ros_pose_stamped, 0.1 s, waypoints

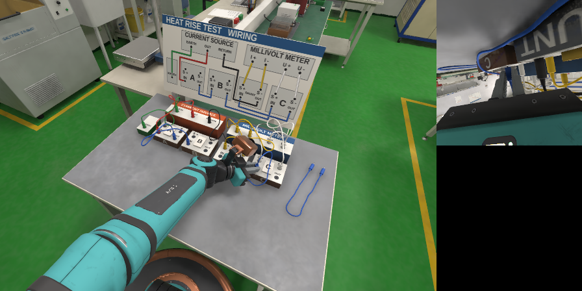R 520 -215 856, 55 -72 -42, 80 61 0, 12. Camera 67 -167 1484, 64 13 -76, 21 -98 2
pose: {position: {x: 0.5205, y: -0.2155, z: 0.8557}, orientation: {x: 0.374, y: 0.756, z: -0.239, w: 0.482}}
gripper: {position: 0.0117}

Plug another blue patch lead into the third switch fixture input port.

pose: {position: {x: 0.5206, y: -0.2157, z: 0.8460}, orientation: {x: 0.375, y: 0.759, z: -0.238, w: 0.477}}
gripper: {position: 0.0000}
